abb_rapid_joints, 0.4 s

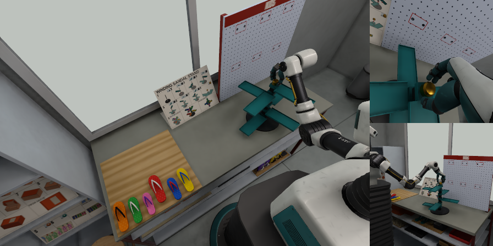R joints 41 18 89 12 -93 7, 593 -364 335, 0 0 -100, 98 -17 0, 38, tips 15 20 124, 23 72 126, 7 73 125, -10 40 66, -21 39 59. Torso joints 460. Base. Camera 9 286 1025, 60 -11 -79, -33 -93 -12
MoveAbsJ [41.1,18.2,88.6,12.0,-93.0,7.1], vmax, fine, tool0;
g_MoveTo 37.7;
Set_thumb [15.2,20.3,124.3];
Set_index [23.5,72.5,125.8];
Set_middle [6.7,73.5,125.3];
Set_ring [-10.0,40.4,66.3];
Set_little [-21.3,39.4,59.3];
Set_torso [460.0];
Set_base [0.0,0.0,0.0];

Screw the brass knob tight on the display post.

MoveAbsJ [41.2,18.2,88.5,12.0,-93.0,7.2], vmax, fine, tool0;
g_MoveTo 13.4;
Set_thumb [15.3,23.7,124.4];
Set_index [23.6,63.3,125.5];
Set_middle [6.7,64.3,125.4];
Set_little [-21.2,38.6,59.2];
